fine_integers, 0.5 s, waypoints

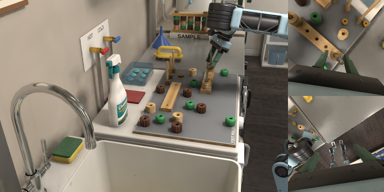R 428 -56 1173, 0 0 -100, 0 -100 0, 110. L 485 151 927, 27 30 -91, 76 -65 1, 49. Base. Camera -92 1441 1509, 53 -69 -48, -80 -59 -3
42843,-5591,117312,-31404,13,5,11000,48495,15090,92700,-26557,-12181,-5699,4937,0,0,0

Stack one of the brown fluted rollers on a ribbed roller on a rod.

42822,-5588,117324,-31405,13,-1,11000,48347,17216,103873,-26599,-12480,-5182,4937,-20,10,0
